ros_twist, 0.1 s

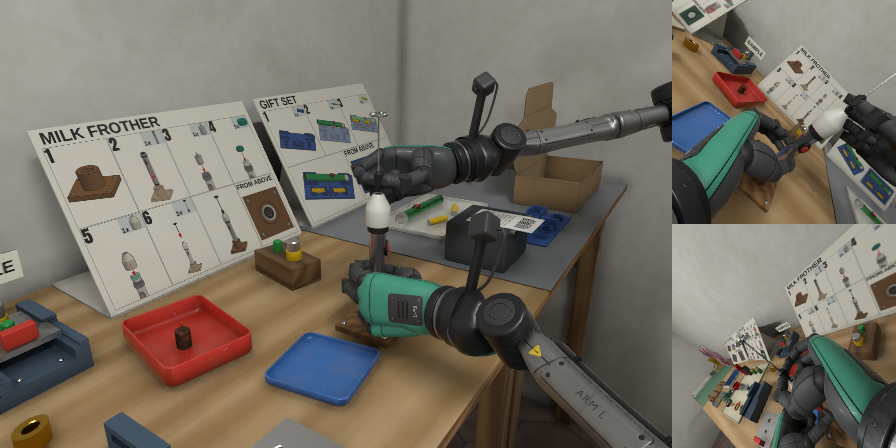R 531 39 207, -8 98 -17, 100 8 0, 1, tips 18 35 106, 19 57 107, 7 45 63, -10 43 56, -22 42 51. L 526 36 88, 63 -76 -18, -77 -64 0, 17, tips 15 -31 124, 24 -63 125, 6 -63 125, -10 -43 56, -22 -41 51. Base. Camera 196 570 383, 56 -75 -34, -81 -59 -2

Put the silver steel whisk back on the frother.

right_twist: {linear: {x: 0.002, y: -0.003, z: -0.004}, angular: {x: 0.00, y: 0.00, z: 0.00}}
right_gripper: {position: 0.000}
right_thumb: {thumb_x: 0.000, thumb_y: 0.000, thumb_z: 0.000}
right_index: {index_x: 0.000, index_y: 0.000, index_z: 0.000}
right_middle: {middle_x: 0.000, middle_y: 0.000, middle_z: 0.000}
right_ring: {ring_x: 0.000, ring_y: 0.000, ring_z: 0.000}
right_little: {little_x: 0.000, little_y: 0.000, little_z: 0.000}
left_twist: {linear: {x: 0.000, y: 0.000, z: 0.000}, angular: {x: 0.00, y: 0.00, z: 0.00}}
left_gripper: {position: 0.002}
left_thumb: {thumb_x: 0.000, thumb_y: 0.000, thumb_z: 0.000}
left_index: {index_x: 0.000, index_y: 0.000, index_z: 0.000}
left_middle: {middle_x: 0.000, middle_y: 0.000, middle_z: 0.000}
left_ring: {ring_x: 0.000, ring_y: 0.000, ring_z: 0.000}
left_little: {little_x: 0.000, little_y: 0.000, little_z: 0.000}
cmd_vel: {linear: {x: 0.000, y: 0.000}, angular: {z: 0.00}}
